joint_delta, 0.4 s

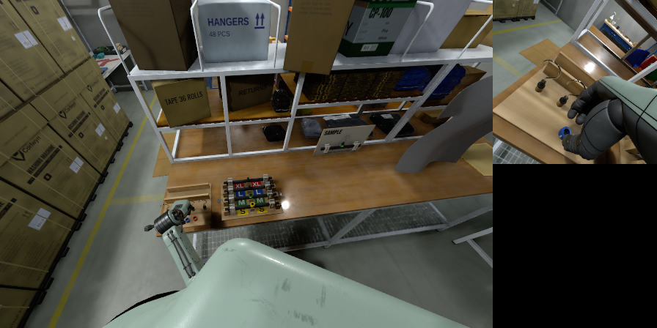R joints 30 3 102 -20 -73 32, 497 -302 65, -1 0 -100, 47 -88 0, 29, tips 20 32 148, 30 80 150, 8 81 150, -13 49 79. Torso joints 821. Base. Head -69 49. Camera 59 -73 911, 24 -61 -75, -93 -36 0

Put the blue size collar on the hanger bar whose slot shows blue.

R503497492503514502499t500500500m500500500r500500500 B500500500
